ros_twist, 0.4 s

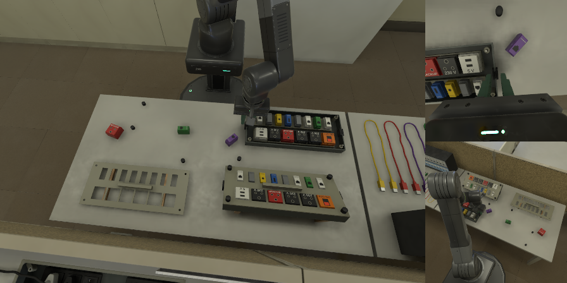R 451 153 777, 0 0 -100, 0 -100 0, 21. Base. Camera 843 76 1430, -41 -6 -91, -10 99 -2

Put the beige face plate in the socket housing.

twist: {linear: {x: 0.100, y: -0.137, z: 0.027}, angular: {x: -0.01, y: 0.00, z: -0.58}}
gripper: {position: 0.021}
cmd_vel: {linear: {x: 0.000, y: 0.000}, angular: {z: 0.000}}
